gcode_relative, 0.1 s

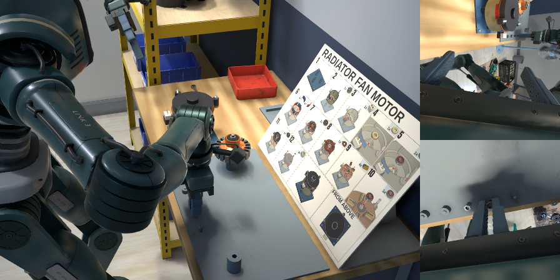R 319 -267 36, 0 0 -100, -1 -100 0, 9. L 289 247 178, 19 -79 -59, -24 -62 75, 110. Base. Camera 139 -965 711, 24 78 -57, 96 -29 1

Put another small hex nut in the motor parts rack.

T1 G91 G1 X0.1 Y0.1 Z-1.5 A0.0 B0.0 C0.0 S6.8
